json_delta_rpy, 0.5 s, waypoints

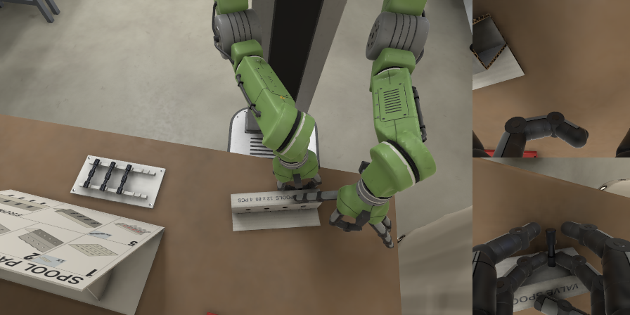R 453 7 34, -4 25 -97, -13 96 26, 20, tips 19 -18 147, 18 18 147, -18 11 145, -18 -11 145. L 553 98 36, 16 -9 -98, 24 97 -4, 126, tips 18 99 131, 18 -111 120, -18 22 97, -18 103 128. Base. Camera 730 -121 692, -45 -4 -89, -7 100 -1

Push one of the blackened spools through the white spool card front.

{"right": {"position": {"x": 1.2, "y": 0.2, "z": 0.5}, "rotation": {"roll": 0.0, "pitch": -0.1, "yaw": 0.0}, "grip": 0.18, "thumb": {"thumb_x": 0.0, "thumb_y": -2.0, "thumb_z": 0.0}, "index": {"index_x": 0.0, "index_y": 2.0, "index_z": 0.0}, "middle": {"middle_x": 0.0, "middle_y": 1.0, "middle_z": 0.0}, "ring": {"ring_x": 0.0, "ring_y": -1.1, "ring_z": 0.0}}, "left": {"position": {"x": -1.8, "y": 2.0, "z": -7.4}, "rotation": {"roll": 2.5, "pitch": -0.6, "yaw": -0.4}, "thumb": {"thumb_x": 0.0, "thumb_y": -0.1, "thumb_z": 0.1}, "index": {"index_x": 0.0, "index_y": 15.3, "index_z": 15.2}, "middle": {"middle_x": 0.0, "middle_y": -0.2, "middle_z": -0.4}}, "base": {"forward": 0.0, "left": -0.1, "turn_left": 0.0}}
